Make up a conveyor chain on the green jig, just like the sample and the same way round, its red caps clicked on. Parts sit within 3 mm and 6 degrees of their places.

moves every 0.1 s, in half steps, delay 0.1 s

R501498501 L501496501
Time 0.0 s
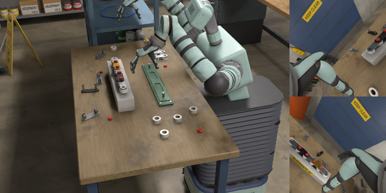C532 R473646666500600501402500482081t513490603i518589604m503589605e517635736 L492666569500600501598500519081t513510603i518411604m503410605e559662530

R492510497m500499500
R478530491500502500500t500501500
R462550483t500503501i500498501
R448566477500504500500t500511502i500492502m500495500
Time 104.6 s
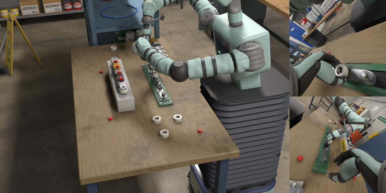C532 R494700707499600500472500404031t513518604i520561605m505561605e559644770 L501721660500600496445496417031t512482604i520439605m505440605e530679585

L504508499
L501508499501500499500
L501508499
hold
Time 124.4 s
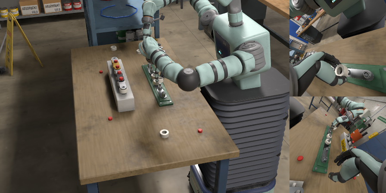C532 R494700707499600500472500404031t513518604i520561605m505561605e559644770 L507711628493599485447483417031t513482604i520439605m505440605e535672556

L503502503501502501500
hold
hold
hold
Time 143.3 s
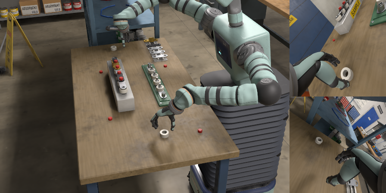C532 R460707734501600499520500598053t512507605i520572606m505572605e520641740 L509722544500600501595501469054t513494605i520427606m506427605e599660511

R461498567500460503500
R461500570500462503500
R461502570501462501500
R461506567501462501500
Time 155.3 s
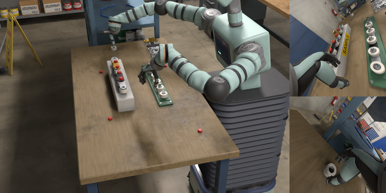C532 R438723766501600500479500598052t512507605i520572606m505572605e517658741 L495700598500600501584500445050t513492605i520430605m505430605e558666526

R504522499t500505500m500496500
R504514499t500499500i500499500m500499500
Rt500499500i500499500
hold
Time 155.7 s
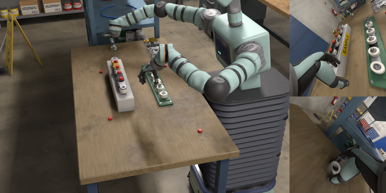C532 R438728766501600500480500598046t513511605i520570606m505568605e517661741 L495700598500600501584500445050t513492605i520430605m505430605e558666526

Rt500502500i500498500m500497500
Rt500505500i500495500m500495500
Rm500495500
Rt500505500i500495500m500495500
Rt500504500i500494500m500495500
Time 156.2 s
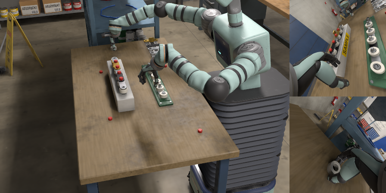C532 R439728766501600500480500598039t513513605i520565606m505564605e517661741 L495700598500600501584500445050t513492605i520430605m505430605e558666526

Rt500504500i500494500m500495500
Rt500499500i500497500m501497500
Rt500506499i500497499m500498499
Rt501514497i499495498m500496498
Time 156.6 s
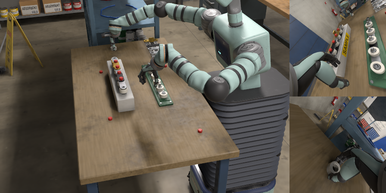C532 R438728766501600500479500598034t513515605i520561606m505560606e517661741 L495700598500600501584500445050t513492605i520430605m505430605e558666526

Rt502519495i499493498m500494497
Rt502517496m500493498
R504494496i499491499m500492498
R515480483500504500500
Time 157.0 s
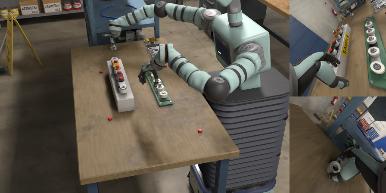C532 R438728766501600500480500598031t513517604i520561605m505560605e517661741 L495700598500600501584500445050t513492605i520430605m505430605e558666526

R528464468497508500500i499490498
R547462445496512498500
R560466424496516498500
R565470414494516500500
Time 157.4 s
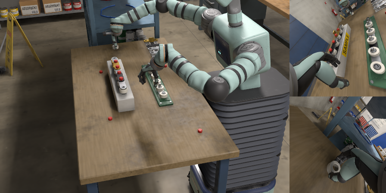C532 R444723759501600498485502599031t513517604i520561606m505560605e520654744 L495700598500600501584500445050t513492605i520430605m505430605e558666526

R565474411493518498500
R563478413492518497500
R565480414492518497500
R566480413493518498500
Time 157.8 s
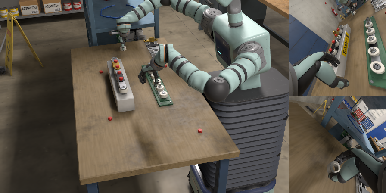C532 R458718741500600494497506600031t513517604i520561605m505560605e524646747 L495700598500600501584500445050t513492605i520430605m505430605e558666526

R568480411494518497500
R568482411494518497500
R566484413493518498500
R563486416493518498500
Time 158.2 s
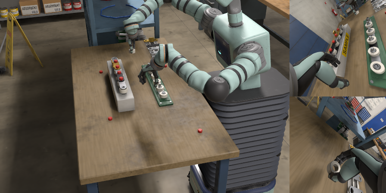C532 R472714722499599490510510599031t513517604i520561605m505560605e525642747 L495700598500600501584500445050t513492605i520430605m505430605e558666526

R558488421494516500500
R554492429494514500500
R550494436494514500500
R543494446496512498500
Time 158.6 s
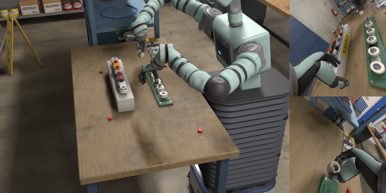C532 R485713705496599486522514597031t513517604i520561605m505560605e523641743 L495700598500600501584500445050t513492605i520430605m505430605e558666526

R537498454496508498500
R531502463496508498500
R525504471497506500500
R516506479497504500500
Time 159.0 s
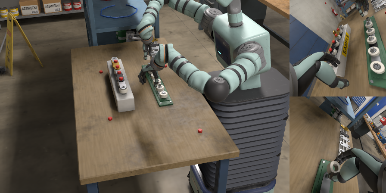C532 R493713695495599484529517594031t513517604i520561605m505560605e520642740 L495700598500600501584500445050t513492605i520430605m505430605e558666526

R509506486
hold
hold
R501498501
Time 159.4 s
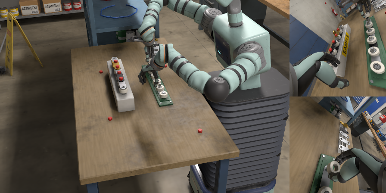C532 R495714692495598483531518593031t513517604i520561605m505560605e519643739 L495700598500600501584500445050t513492605i520430605m505430605e558666526

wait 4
R501498501
hold
hold
hold
R503500500
R503504500501500501500
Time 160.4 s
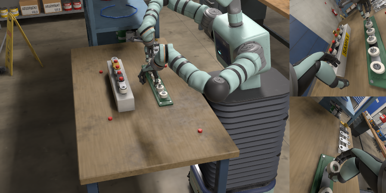C532 R495715692495598483531518593031t513517604i520561605m505560605e519644739 L495700598500600501584500445050t513492605i520430605m505430605e558666526

R504506499503500500500
R506508500503500500500
R504508502
R503506500
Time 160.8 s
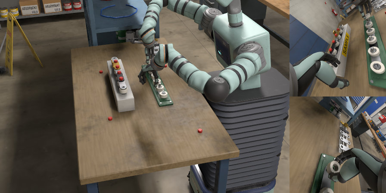C532 R495717692495599485531516594031t513517604i520561605m505560605e518645738 L495700598500600501584500445050t513492605i520430605m505430605e558666526

R503506500t500511498i499494498m500495498
R503504500
Rt501512498i499493499
R503502497t501515497m500495499
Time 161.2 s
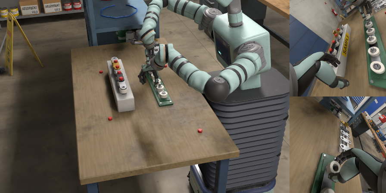C532 R495718692495599485531516594031t513516604i520561605m505559605e518645738 L495700598500600501584500445050t513492605i520430605m505430605e558666526

R502502496503500500500t501517497i499492499m500494499
R500502494507500499500t501517496
R500504494513500496500i499491498m500493498
R500506494519500493500
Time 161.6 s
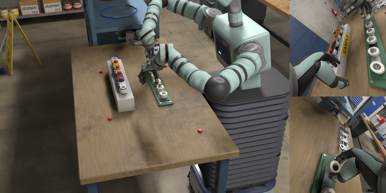C532 R495718692496599488531512594031t513517604i520561605m505560605e517645736 L495700598500600501584500445050t513492605i520430605m505430605e558666526

R500498500499500501500
R503496503
hold
hold
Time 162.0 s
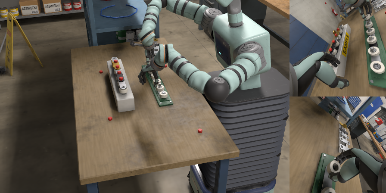C532 R495718691496599490531511594031t513517604i520561605m506560605e516645735 L495700598500600501584500445050t513492605i520430605m505430605e558666526

hold
hold
hold
R501494501
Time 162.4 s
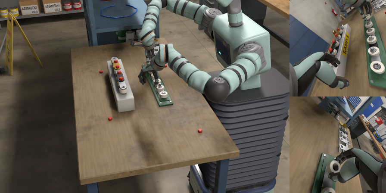C532 R495718691496599490531511594031t513517604i520561605m506560605e516645735 L495700598500600501584500445050t513492605i520430605m505430605e558666526

R501490501
R501488499t502512498i499493499m499495499
R503488500499500501500t502511498
R503494500494500505500
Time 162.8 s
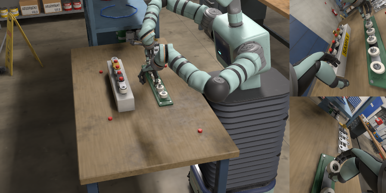C532 R495717691496599489531512594031t513517604i520561605m505560605e516644735 L495700598500600501584500445050t513492605i520430605m505430605e558666526

R504498502488502508500
R503500503487502510500
R503502503491500508500
R503506503496500504500
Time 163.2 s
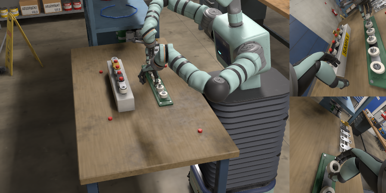C532 R495717691490598482531521593031t514517604i520561605m505559605e519645739 L495700598500600501584500445050t513492605i520430605m505430605e558666526

R503506500t500513498
R503506500t500515497i499492498
R501506501t500517496m500495498
R501498501t500518496i499492498
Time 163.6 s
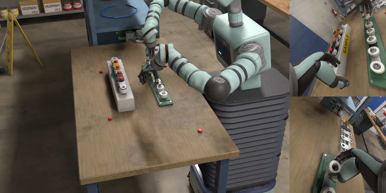C532 R495718691488597481531522593031t513516604i520560605m505558605e519646740 L495700598500600501584500445050t513492605i520430605m505430605e558666526

Rm500495499
hold
hold
hold
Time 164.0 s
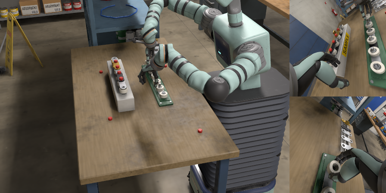C532 R495718692489597481531522593030t512517604i521561605m505559605e519646740 L495700598500600501584500445050t513492605i520430605m505430605e558666526

hold
Rt503516496i498491498m501493498
R501492499
R503488500t503515497m500494498
R503492500500500506500t501511498i499493499m500495499
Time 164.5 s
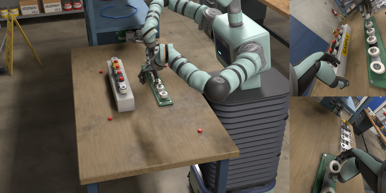C532 R495717691489597481531522593031t513517604i520561605m505559605e519645740 L495700598500600501584500445050t513492605i520430605m505430605e558666526

R503500500498502513500
R504504502497502511500
R504506502
R504506502
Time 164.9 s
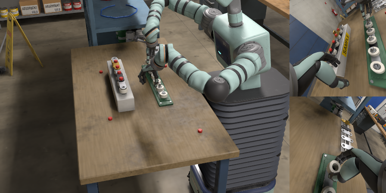C532 R495717692482596480530525592031t513517604i520561605m505559605e520646742 L495700598500600501584500445050t513492605i520430605m505430605e558666526

R503506500t501513498
R501506499t501516497i499492499
R501498501t501518496i499492498m500495498
R503498503
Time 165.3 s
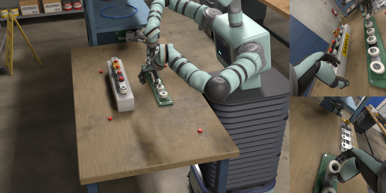C532 R495718692482596479530525592031t514516605i520560605m505559605e520646742 L495700598500600501584500445050t513492605i520430605m505430605e558666526

Rm500494498
Ri499491498
hold
hold
